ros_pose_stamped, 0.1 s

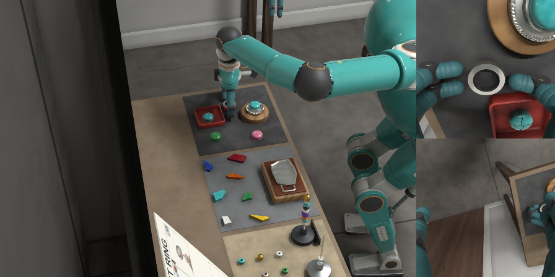R 439 -17 242, 0 0 -100, 0 100 0, 126, tips 0 -75 146, 12 74 147, -12 74 147. L 564 185 3, -1 0 -100, -9 100 1, 46, tips 0 33 130, 12 -31 130, -12 -31 131. Camera 535 1715 1305, 4 -73 -68, -100 -4 -2
right_pose: {position: {x: 0.4394, y: -0.0168, z: 0.2425}, orientation: {x: -0.001, y: -1.000, z: 0.000, w: 0.000}}
right_gripper: {position: 0.1261}
right_thumb: {thumb_x: 0.0000, thumb_y: -0.0749, thumb_z: 0.1456}
right_index: {index_x: 0.0115, index_y: 0.0736, index_z: 0.1467}
right_middle: {middle_x: -0.0115, middle_y: 0.0736, middle_z: 0.1467}
left_pose: {position: {x: 0.5645, y: 0.1850, z: 0.0033}, orientation: {x: 0.043, y: -0.999, z: -0.002, w: 0.004}}
left_gripper: {position: 0.0462}
left_thumb: {thumb_x: 0.0000, thumb_y: 0.0327, thumb_z: 0.1296}
left_index: {index_x: 0.0115, index_y: -0.0306, index_z: 0.1304}
left_middle: {middle_x: -0.0115, middle_y: -0.0307, middle_z: 0.1307}

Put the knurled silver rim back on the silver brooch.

left_pose: {position: {x: 0.5646, y: 0.1854, z: 0.0034}, orientation: {x: 0.043, y: -0.999, z: -0.002, w: 0.003}}
left_gripper: {position: 0.0372}
left_thumb: {thumb_x: 0.0000, thumb_y: 0.0257, thumb_z: 0.1296}
left_index: {index_x: 0.0115, index_y: -0.0226, index_z: 0.1304}
left_middle: {middle_x: -0.0115, middle_y: -0.0217, middle_z: 0.1307}
